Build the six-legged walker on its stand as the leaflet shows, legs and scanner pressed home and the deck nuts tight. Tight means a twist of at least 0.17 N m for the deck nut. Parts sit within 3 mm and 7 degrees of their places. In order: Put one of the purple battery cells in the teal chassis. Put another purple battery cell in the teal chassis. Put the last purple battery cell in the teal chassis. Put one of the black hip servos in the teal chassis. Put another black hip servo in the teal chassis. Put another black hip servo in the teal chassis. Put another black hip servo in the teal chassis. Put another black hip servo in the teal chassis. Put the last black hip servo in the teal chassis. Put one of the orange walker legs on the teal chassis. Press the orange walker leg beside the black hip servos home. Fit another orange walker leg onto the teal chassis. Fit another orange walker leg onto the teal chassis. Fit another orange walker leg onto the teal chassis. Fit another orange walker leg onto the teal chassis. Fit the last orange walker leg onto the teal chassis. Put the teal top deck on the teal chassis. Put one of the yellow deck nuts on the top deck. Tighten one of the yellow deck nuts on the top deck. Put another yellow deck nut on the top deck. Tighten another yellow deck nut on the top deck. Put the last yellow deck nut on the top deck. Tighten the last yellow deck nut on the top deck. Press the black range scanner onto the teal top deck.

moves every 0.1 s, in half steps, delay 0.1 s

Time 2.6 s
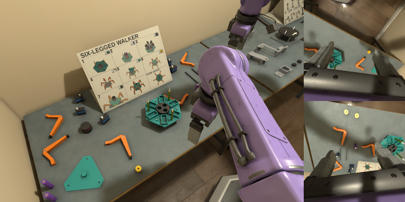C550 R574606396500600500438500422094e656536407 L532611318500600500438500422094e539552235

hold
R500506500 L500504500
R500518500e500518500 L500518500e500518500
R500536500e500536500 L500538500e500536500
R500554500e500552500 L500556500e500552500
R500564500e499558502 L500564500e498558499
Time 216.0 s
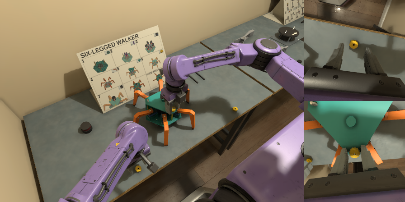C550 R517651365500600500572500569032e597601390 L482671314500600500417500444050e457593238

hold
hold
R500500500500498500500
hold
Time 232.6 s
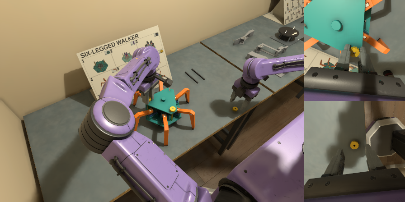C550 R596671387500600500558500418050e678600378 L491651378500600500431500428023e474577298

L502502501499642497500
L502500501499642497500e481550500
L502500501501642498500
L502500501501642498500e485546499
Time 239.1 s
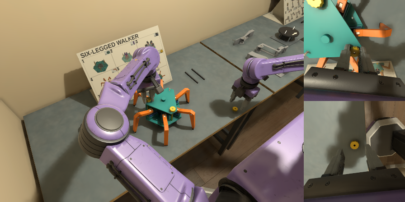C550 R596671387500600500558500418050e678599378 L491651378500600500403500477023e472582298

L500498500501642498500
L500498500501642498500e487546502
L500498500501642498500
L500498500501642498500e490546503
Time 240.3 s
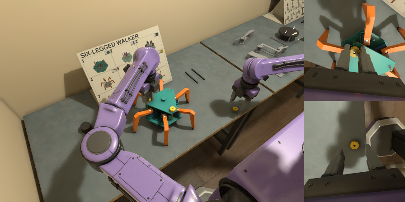C550 R596671387500600500558500418050e678599378 L491651378500600500570500571023e467603298

L501498503501642498500e506538506
L501498503501644498500
L502498501501644498500e509544505
L502498501501642498500
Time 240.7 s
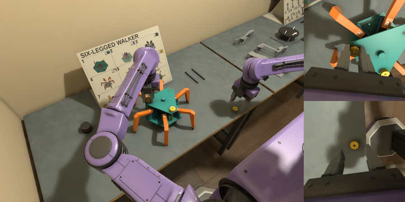C550 R596671387500600500558500418050e678599378 L491651378500600500600500493023e468610299

L502498501501634498500
L502498501501594498500
L502498501501550498500
Le503508503
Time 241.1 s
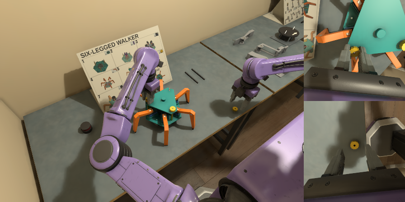C550 R596671387500600500558500418050e678599378 L491651378500600500566500425023e470616300

hold
hold
hold
L502498501500496500510
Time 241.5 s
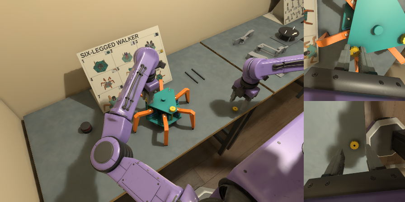C550 R596671387500600500558500418050e678600378 L491651378500600500560500420023e470617300

L502498501500484500509
L502498501500444500500
L502500501500402500500e493476495
L500500500500370500500
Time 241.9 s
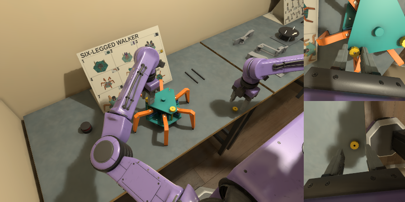C550 R596671387500600500558500418050e678600378 L491651378500600500568500427032e470616300

L500500500500360500500e492468493
L500500500500356500500
L500500500500356500500e493462495
L500500500500356500500
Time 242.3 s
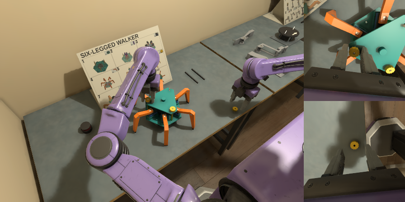C550 R596671387500600500558500418050e678599378 L491651378500600500600500498032e468610299

L500498500500356500500e497464497
L500498500500356500500
L501500498500356500500e500464500
L499500497500358500500
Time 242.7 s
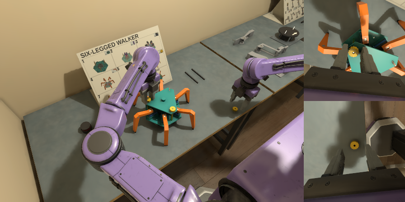C550 R596671387500600500558500418050e678600378 L491651378500600500566500576032e467603298

L498500499499358502500e504464501
L498498499499356502500
L500500500500356500500e506462500
L500498500500356500500e507460498
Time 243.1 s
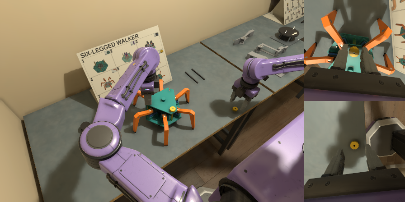C550 R596671387500600500558500418050e678599378 L491651378500600500485500599032e468596298

L500500500500356500500
L500498500500356500500e510462501
L500498500500356500500
L501500498500358500500e512466502
